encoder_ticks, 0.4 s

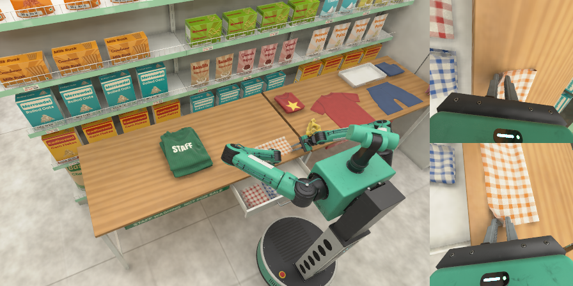R joints 61 56 -95 115 46 -30 156, 536 -154 824, 41 53 -74, 88 0 48, 18. L joints 87 31 -124 118 37 -66 18, 524 124 826, 49 1 -87, 87 0 49, 14. Torso joints 666. Base. Camera -305 938 2359, 56 -30 -77, -42 -90 4
2746,2683,962,3351,2577,1702,3824,18,3041,2402,635,3394,2467,1292,2255,14,666,0,0,2048

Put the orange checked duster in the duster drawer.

2764,2688,947,3367,2639,1678,3809,15,3048,2410,640,3407,2525,1303,2232,18,666,0,0,2048
